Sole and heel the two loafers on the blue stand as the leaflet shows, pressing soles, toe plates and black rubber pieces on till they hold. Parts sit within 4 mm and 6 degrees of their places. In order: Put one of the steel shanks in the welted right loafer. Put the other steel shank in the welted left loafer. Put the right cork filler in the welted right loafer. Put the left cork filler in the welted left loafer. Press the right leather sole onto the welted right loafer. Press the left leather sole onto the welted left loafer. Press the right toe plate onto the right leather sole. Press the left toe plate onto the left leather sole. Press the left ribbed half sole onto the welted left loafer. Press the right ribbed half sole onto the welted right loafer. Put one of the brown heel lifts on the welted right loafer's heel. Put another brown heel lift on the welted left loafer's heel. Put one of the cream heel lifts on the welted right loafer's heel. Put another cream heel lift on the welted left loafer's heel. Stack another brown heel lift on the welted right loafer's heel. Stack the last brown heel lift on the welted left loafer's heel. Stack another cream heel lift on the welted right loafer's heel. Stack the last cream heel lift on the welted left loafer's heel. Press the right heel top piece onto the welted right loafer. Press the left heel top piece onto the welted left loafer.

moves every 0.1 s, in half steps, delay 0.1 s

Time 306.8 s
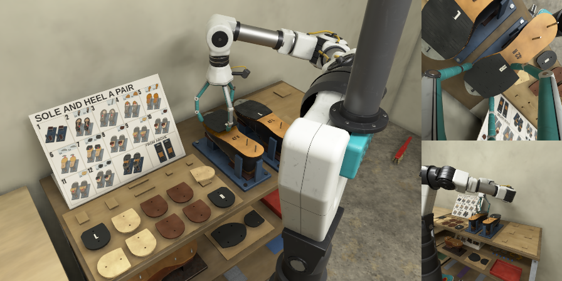C539 R512671489503600497443499418107t500440699i549529700m446531700e596617504

R500508497t499517499
R500510497t499517499
R500510497t499517500i484490499
R500510497t499517500
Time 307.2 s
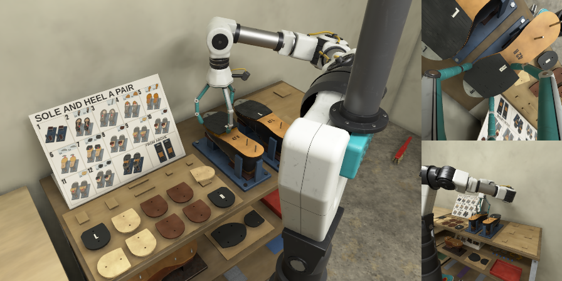C539 R512674489503600496444498417107t500441699i549529700m446531700e596618504

R500506497t499517500
Rt499517499m524484498
R500496497t499517499
Rt499517500
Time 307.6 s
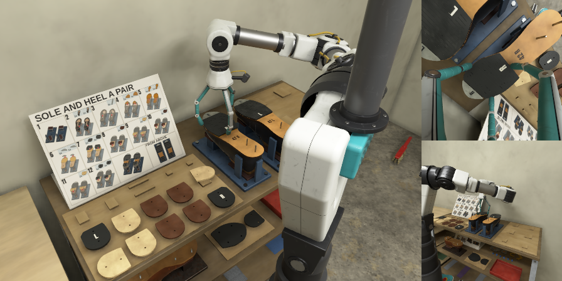C539 R512675489503600496444498417107t500440699i550528700m446531700e596618504

Rt499517500i484491499m522484499
Rt499517500
Rt499517500m523484499
Rt499517500
Rt499517500i485492499m522484499
R502498496t499508500i493496500m510492500
Rt500499500i501500500m499500500
Ri501500500m499501500
Rt500499500i501501500m499501500
Rt500498500i502501500m499501500
Rt500497500i503502500m498501500
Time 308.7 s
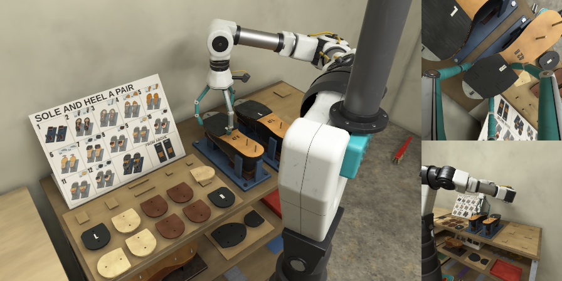C539 R512675489502600496444498417111t500438699i551529700m443532700e597618504

Rt500495500i506504500m496502500
Ri505503500m498502500
Rt500498500m500501500
Rm502500500
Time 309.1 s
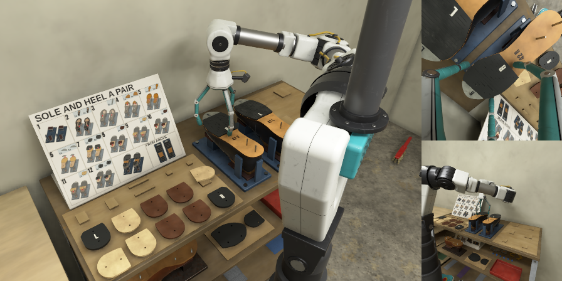C539 R512675489503600496444498417121t500433699i556533700m440534700e597618504

R500494497
R500492497m501499500
R500486497504500502500
R502480496507500505500
R502480496507500505500
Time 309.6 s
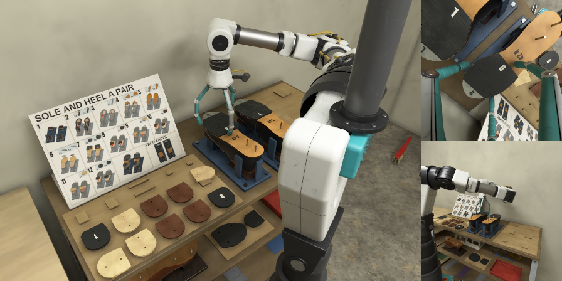C539 R512673489502600497444499417121t500433699i557533700m442533700e597617504

hold
hold
hold
Rt500504500i498499500m503498500
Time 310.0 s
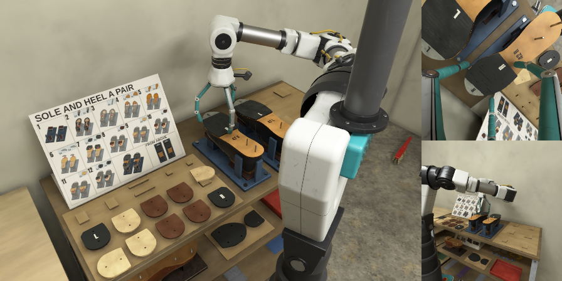C539 R512672489500600500444500417121t500433699i557533700m442533700e598617504

R499496498t500510500i493496500m508496500
R497496500t500513500i490494500m510494500
Rt500513500i490494500m511494500
Rt500512500i490494500m510494500
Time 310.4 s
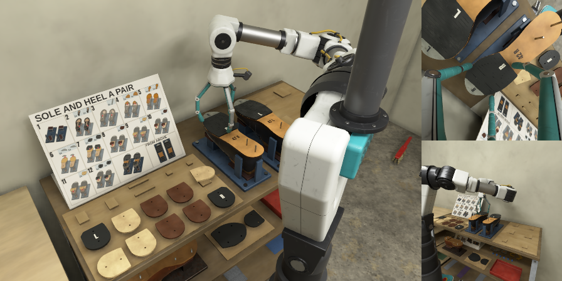C539 R512672489500600499444500417100t500445699i549528700m451528699e597617504

R500500497t500505500i490494500m510494500
R500504497t500505500i496498500m504498500
R500508497t500501500
R502508499t500508499i493496499m507496499
